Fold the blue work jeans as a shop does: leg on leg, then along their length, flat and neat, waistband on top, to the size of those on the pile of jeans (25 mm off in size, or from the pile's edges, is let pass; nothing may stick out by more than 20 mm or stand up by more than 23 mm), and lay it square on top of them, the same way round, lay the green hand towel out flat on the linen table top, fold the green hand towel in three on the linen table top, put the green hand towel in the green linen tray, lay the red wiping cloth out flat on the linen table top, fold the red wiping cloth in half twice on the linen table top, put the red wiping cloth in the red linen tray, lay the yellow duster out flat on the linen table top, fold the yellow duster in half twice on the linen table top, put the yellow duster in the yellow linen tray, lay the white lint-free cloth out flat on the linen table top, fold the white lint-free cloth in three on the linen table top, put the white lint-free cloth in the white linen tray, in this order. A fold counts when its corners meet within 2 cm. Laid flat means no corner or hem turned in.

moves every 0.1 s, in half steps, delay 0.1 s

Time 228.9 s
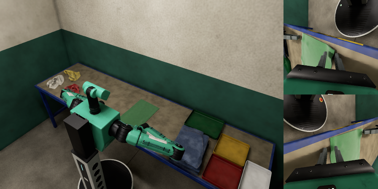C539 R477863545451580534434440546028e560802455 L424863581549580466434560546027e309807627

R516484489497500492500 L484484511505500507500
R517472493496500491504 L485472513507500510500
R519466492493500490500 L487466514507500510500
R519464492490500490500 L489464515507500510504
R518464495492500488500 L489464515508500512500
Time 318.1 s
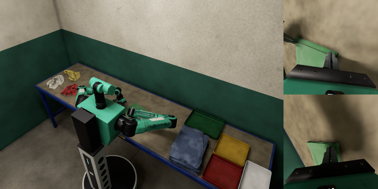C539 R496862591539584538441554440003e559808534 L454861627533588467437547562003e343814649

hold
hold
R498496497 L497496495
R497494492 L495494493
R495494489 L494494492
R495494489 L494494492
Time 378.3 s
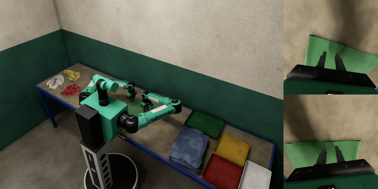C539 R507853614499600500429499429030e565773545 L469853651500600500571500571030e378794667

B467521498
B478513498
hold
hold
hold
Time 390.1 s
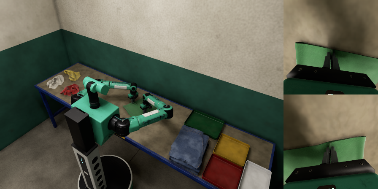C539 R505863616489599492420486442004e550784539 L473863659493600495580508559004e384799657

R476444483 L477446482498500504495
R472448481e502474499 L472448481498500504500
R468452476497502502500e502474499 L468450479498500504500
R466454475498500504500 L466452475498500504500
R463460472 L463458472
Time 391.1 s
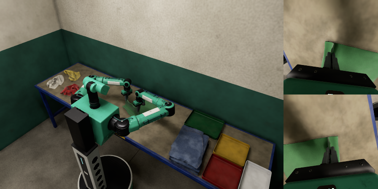C539 R489842604490599493420487441004e552772536 L457842646490599493580512559003e370790661

R456486462500498497500 L452486463500500497500
R459488463502498496500 L456490462503498498500
R462494463505496497500 L458496458503496498500
R468500461503496498500 L462498456502494496500
R470504460502494496500 L464502452502494496500
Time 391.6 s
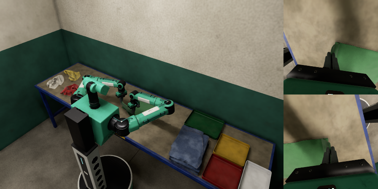C539 R477839593494600496422492438004e551768537 L443840635494600496579508561003e359789662

R471506459504494495500 L464504452504494495500
R471506459504494495500 L462506453504494495500
R471506459502494496500e495496511 L462506453503494498500
R474506460502494496500e494496509 L464506452503494498500
R476506458505494497500e496498508 L465506451502494496500e482506498
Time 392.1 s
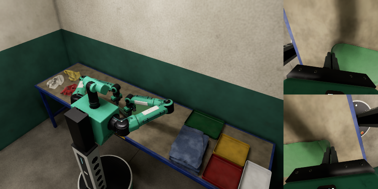C539 R469841583498600498425497434004e550768539 L434841623498600499575502566003e351791661

R476506456503494498500 L466506448500494497500
R477502457500492500500 L468502447502492499500
R479506456498492501500 L469506446501492502500
R482504457500492500500 L470504447500492500500
R482504457500492500500 L472504446500492500500
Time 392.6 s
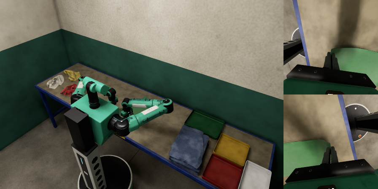C539 R463842571499600500429499429004e549769541 L425843609499600500571500571003e349793660

R480502458500492500500 L472502446500494500500
R485502464500494500500 L476502456498494501500
R489502474500496500500 L483502468
R494500485 L491500484500498500500
hold
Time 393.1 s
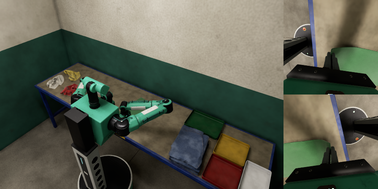C539 R459843563499600500433500425004e548770542 L419844598499600500567501574002e351796660

hold
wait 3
R506488505497504502500 L506488505496502505500
R515478514492506506500 L513476515493506507500
R524474524489506508500 L524470527490508510500
R530476533488506511500 L531474534488506511500
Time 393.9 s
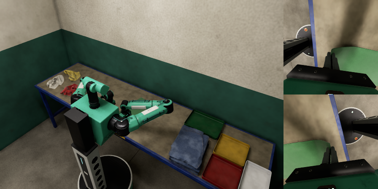C539 R461841564497600497432496427004e549769540 L420841600497600497569504573002e352794660

R534480537490504510500 L535480539488502511500
R536486538490502510500 L538486540491500511500
R538492540491500509500e511502478 L539490541492500510500
R539496541491500509500e505502487 L540494543493500507500
R537498542493500507500 L539500541493500507500e524494503
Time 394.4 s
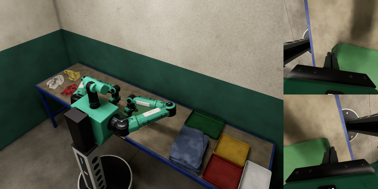C539 R470837574488598487431482430004e554769531 L430837611486598487569519570002e356791661

R538502544493500507500 L537504542493500507500
R540506543493500507500 L540504543493500507500
R538510540493500507500 L540508543495500506500
R538514540495500506500 L539512541495500506500
R538516540493500505500 L538516540495500506500
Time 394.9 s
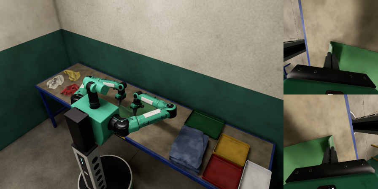C539 R481838586480596480433472432004e554772530 L441838623480596480568528568002e364791661

R535516539493500505500 L536518541493500507500
R535520539493500507500e493514517 L534520542493500507500e539490497
R535524539493500507500 L535522539495500506500e540478498
R533526536495500506500 L535524536495500506500e543490494
R530530533495500506500 L531530534493500507500e545510491
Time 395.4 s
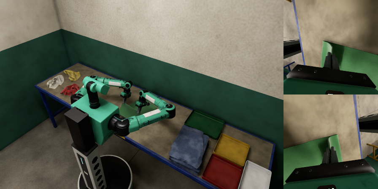C539 R491843598474593473435463434004e553776534 L451843634473593474566537566002e374790661

R530532533493500507500 L531534534493500507500e548516488
R529538531491500509500 L529538534493500507500
R526542530493500507500 L526542530493500507500
R522546524493500507500 L522548524493500507500
R517548517493500507500 L518548519493500507500
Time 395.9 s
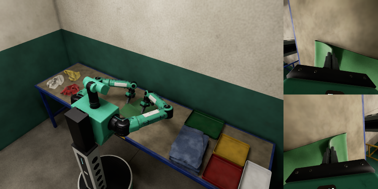C539 R499854607467588466438453437004e549784540 L460853644467588467562547562002e386794658

R514542512493500505500 L513542515495500506500
R507530507495500503500 L509530509496500505500
R502514503 L502514503
hold
hold
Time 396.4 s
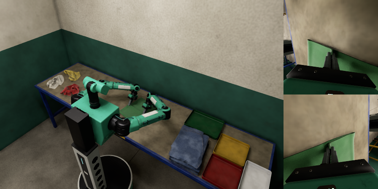C539 R503863610463585462441447440004e546791544 L463863647462585462560553560002e393799654

hold
hold
R500498500505500494505 L500498500505500497514
R501496502512500489513e505484497 L501496502510500490515
R503494500514500488500e507480493 L502494499512500486500
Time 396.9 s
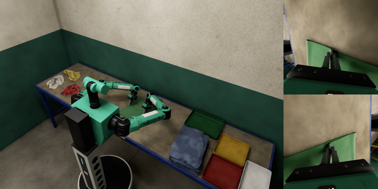C539 R503863610465587464439450438016e546791544 L464863648464586465561550561017e393799654

R503494500514500488509 L502494499514500485508
R503498500512500486500 L501496502512500486500
R504498502512500486500 L504496502512500486500
R509496506510500490500 L507496507510500490500
R512496511509500491500 L512496511509500491500
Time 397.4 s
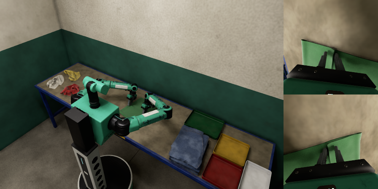C539 R504863611476594475434465433026e548786541 L465863648475594476566535567025e386797657

R515498514507500493500 L515498514507500493500
R515498514507500493503 L515498514505500494503
R515498514507500493500 L515498514505500494500e512492499
R515498514505500494503 L515498514507500493500
R514498512505500494500 L515498514507500493500
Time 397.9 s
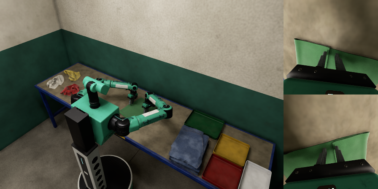C539 R508863615482597481432474431030e549784541 L469862653481596481568527568028e387796657

R515494514507500493500e497490507 L515496514507500493500
R517482517510500490500e500482503 L519482516510500490500
R521470522514500488500e501478502 L522470521514500488504
R522464524514500488500e500476503 L522462524514500488500
R523464523512500486500 L522464524512500486500
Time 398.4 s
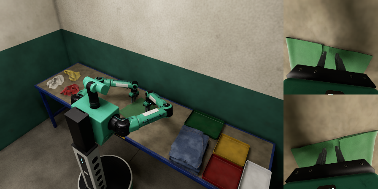C539 R513859621491599490431486429030e549780541 L474859658490599491570514570032e388793657

R524462524514500485500 L524460524514500485497
R521468519514500488500 L521466519514500488500
R512476514 L514476512507500493500
hold
R500498500
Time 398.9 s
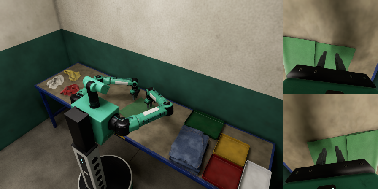C539 R518851626499600500430499429030e549775540 L480851663499600500570501571029e387788658

L499498498
hold
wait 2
B501500499
B507503493
R499500498 B519507482
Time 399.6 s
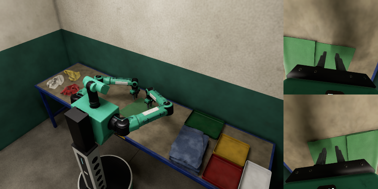C539 R519851626499600500430499429030e549775540 L480851663499600500571501571029e387788658

B529509473
R502504506499500498500 B533510470
B528509473
R496494495 B517506483
hold
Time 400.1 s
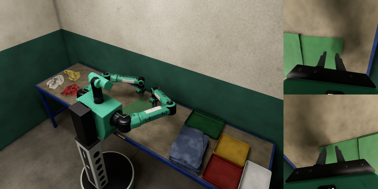C539 R534852630500600499424499435030e556775541 L498852670499600499577501564029e405788672

hold
hold
hold
hold
hold
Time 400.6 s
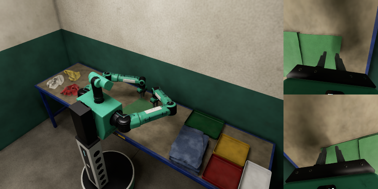C539 R534851628500600499423500436030e556775540 L499850669499600500577501563029e407788674

hold
hold
hold
hold
R503514537497492505500 L492516533497492503500
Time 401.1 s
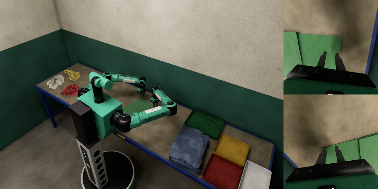C539 R534851629500600499423500436030e556775541 L499851669499600500577501563029e407788674

R508532570494486508500 L486534563492484507500
R505556567494486508500 L486558563492486507500
R505566546497490505500 L488568542495492504500
R503544519 L493544517500496503500
L497512503
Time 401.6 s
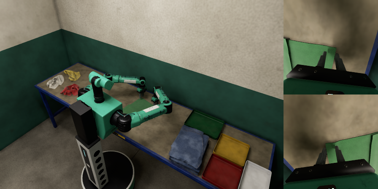C539 R536862642495600495429492430030e549784554 L497862681495600494571508570029e408794672

hold
R499498498500500500500 L497498497502500499500
hold
hold
R499502498 L500502497
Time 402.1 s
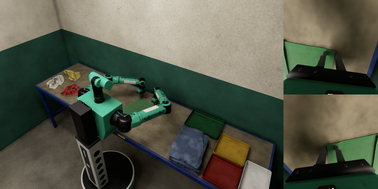C539 R536864642494600495430492429030e548785555 L497864682495600495570507571029e408795672

R499506498 L500506497
R499510498 L499508498
R499510498e494502508 L499510498
R499508498 L499508498
R499504498 L499504498
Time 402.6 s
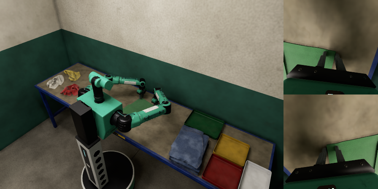C539 R536866642494600495430492429030e547786555 L497866682495600495570507571029e408796672

R497504497 L499504498
R499504498 L499506498
hold
hold
hold
